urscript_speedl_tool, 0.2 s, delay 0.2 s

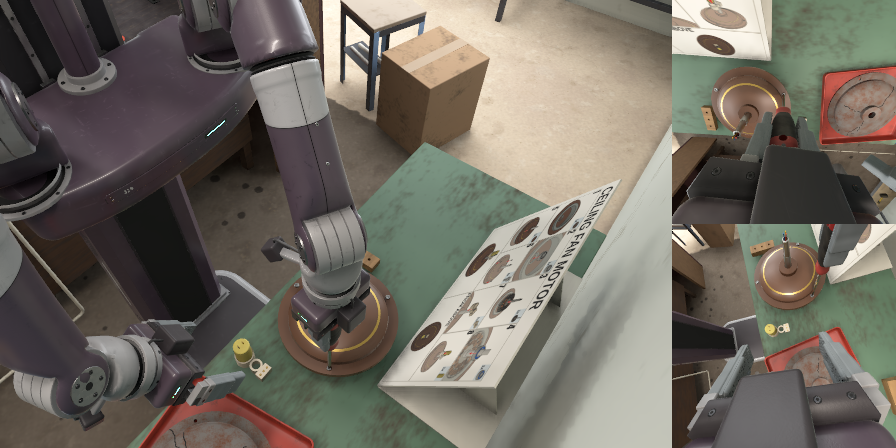R -174 660 272, 39 82 42, 73 0 -68, 94. L -7 666 313, 0 100 0, -71 0 -71, 33. Base. Camera 865, 0 80 60, 100 0 0

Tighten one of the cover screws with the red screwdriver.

speedl(in_tool([0.000, 0.000, 0.000, 0.00, 0.00, 0.00]), a=5) # right
rq_move(0) # right
speedl(in_tool([0.002, 0.004, 0.005, -0.01, -0.01, 0.42]), a=5) # left
rq_move(192) # left
set_base([0.000, 0.000, 0.00])
